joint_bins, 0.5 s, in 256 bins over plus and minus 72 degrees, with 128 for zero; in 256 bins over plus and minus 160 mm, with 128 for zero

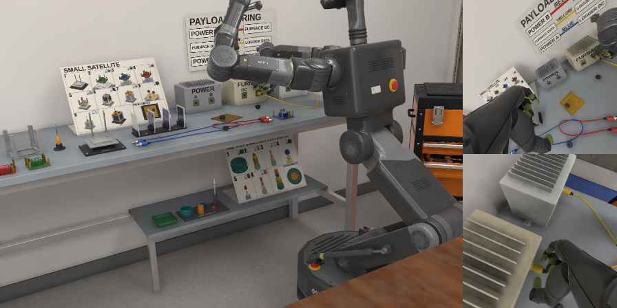R joints 97 7 -80 55 -116 95 -24, 681 -45 859, 40 41 -82, -15 -86 -49, 19, tips 16 23 107, 17 71 108, 6 44 73, -10 40 64, -22 39 59. L joints 118 62 -60 109 86 -105 44, 453 300 1112, 0 0 -100, -100 1 0, 46, tips 15 -5 121, 15 -88 122, 6 -44 75, -10 -41 66, -21 -39 60. Torso joints 180. Base. Camera -1070 1425 1341, 76 -56 -33, -60 -80 -4

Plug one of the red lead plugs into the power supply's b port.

141 150 126 163 141 141 90 49 128 128 128 128 127 127 128 128 128 128 128 128 128 128 128 128 128 128 128 128 128 128 122 128 128 128 128 128 128 128 128 128 128 128 128 128 128 128 128 128 128 128
